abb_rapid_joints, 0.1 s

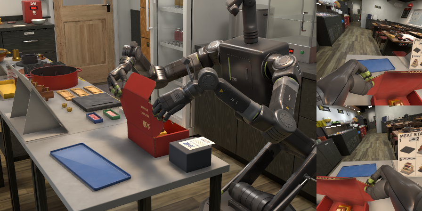R joints 67 36 -31 96 61 -72 61, 630 -144 961, 9 70 -71, 99 -15 -3, 0, tips 16 40 124, 21 51 126, 5 52 124, -13 51 121, -28 49 109. L joints 66 36 -30 96 61 -72 61, 629 151 961, 9 -70 -71, -99 -16 3, 0, tips 15 -40 123, 21 -52 124, 5 -51 125, -13 -50 121, -28 -50 109. Torso joints 183. Base. Camera 1339 1355 1443, -48 -82 -31, -86 51 -1
T_ROB_R: MoveAbsJ [66.6,35.9,-31.2,95.5,60.7,-72.2,60.8], vmax, fine, tool0;
T_ROB_R: g_MoveTo 0.0;
T_ROB_R: Set_thumb [15.8,39.8,124.1];
T_ROB_R: Set_index [20.9,51.3,125.9];
T_ROB_R: Set_middle [5.3,51.6,123.9];
T_ROB_R: Set_ring [-12.7,50.5,121.4];
T_ROB_R: Set_little [-27.6,48.9,109.4];
T_ROB_L: MoveAbsJ [65.9,36.5,-30.2,96.0,60.6,-72.5,60.7], vmax, fine, tool0;
T_ROB_L: g_MoveTo 0.0;
T_ROB_L: Set_thumb [15.5,-39.7,123.4];
T_ROB_L: Set_index [20.8,-51.8,124.3];
T_ROB_L: Set_middle [5.2,-50.8,125.1];
T_ROB_L: Set_ring [-12.7,-49.9,121.4];
T_ROB_L: Set_little [-27.9,-49.6,108.9];
Set_torso [182.9];
Set_base [0.0,0.0,0.0];

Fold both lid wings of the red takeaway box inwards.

T_ROB_R: MoveAbsJ [65.4,36.1,-32.6,102.9,49.8,-75.3,75.0], vmax, fine, tool0;
T_ROB_R: Set_thumb [21.0,79.0,101.0];
T_ROB_R: Set_index [18.0,25.7,112.9];
T_ROB_R: Set_middle [5.1,44.4,119.0];
T_ROB_R: Set_ring [-11.7,45.4,119.0];
T_ROB_R: Set_little [-26.9,47.8,108.8];
T_ROB_L: MoveAbsJ [64.5,36.8,-31.7,103.4,50.0,-75.4,75.3], vmax, fine, tool0;
T_ROB_L: Set_thumb [20.3,-75.9,102.8];
T_ROB_L: Set_index [19.9,-32.9,114.7];
T_ROB_L: Set_middle [5.0,-39.2,118.7];
T_ROB_L: Set_ring [-11.8,-45.2,119.1];
T_ROB_L: Set_little [-27.7,-50.2,108.8];
Set_base [0.1,0.0,0.0];
